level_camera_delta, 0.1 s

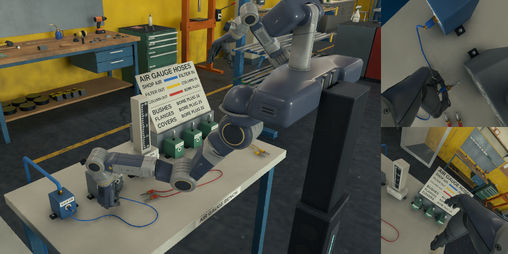R 131 360 1382, 0 100 0, -74 0 67, 96, tips 15 -12 123, 21 106 124, 4 106 125, -13 107 122, -28 104 102. L -273 814 1049, 44 64 63, 39 -77 51, 1, tips 18 -36 105, 20 -57 107, 7 -45 63, -10 -43 56, -22 -42 51. Base. Camera 850, 1 43 90, 100 -1 0

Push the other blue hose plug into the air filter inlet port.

R500500500500500500500 L497500502500500500500t503484492i502516490m500500500r500500500l500500500 B500500500
